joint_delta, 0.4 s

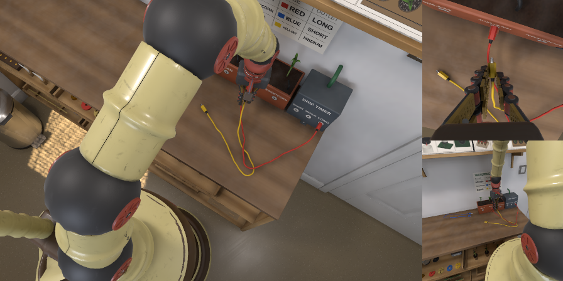R joints 4 24 30 90 2 34 -25, 617 -34 110, 3 2 -100, 33 -95 0, 12. Torso joints 330. Base. Camera 140 -157 986, 31 15 -94, 53 -85 4

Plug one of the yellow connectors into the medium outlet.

R566502502498489496535488
